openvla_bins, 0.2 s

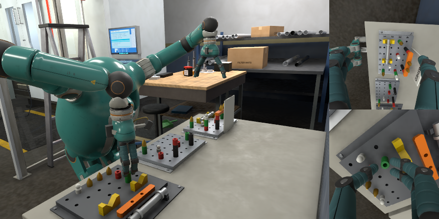R -107 163 667, 4 96 27, 42 23 -88, 21, tips 0 -20 145, 12 19 146, -12 19 147. L 224 -173 1174, 5 96 27, 81 12 -57, 126, tips 0 75 145, 12 -74 147, -12 -74 147. Base. Camera 390, -4 -96 -27

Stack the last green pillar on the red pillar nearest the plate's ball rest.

128 134 130 128 128 128 43 128 128 128 128 128 128 128 128 128 128 128 128 128 128 128 255 128 128 128 128 128 128 128 128 128 128 128 128
